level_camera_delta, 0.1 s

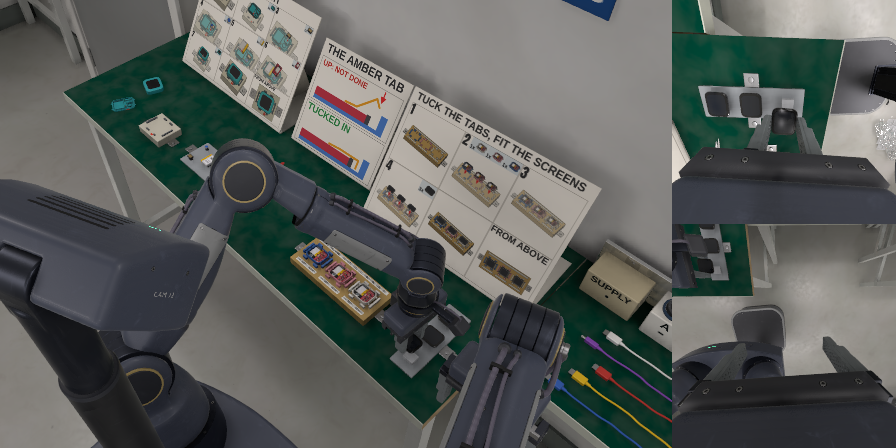R 193 801 340, 0 100 0, 75 0 -66, 110. L 139 1028 594, 0 100 0, -76 0 -65, 35. Camera 1085, 0 76 65, 100 0 0

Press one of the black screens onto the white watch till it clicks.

R500500500500500500500 L478493535500497500495
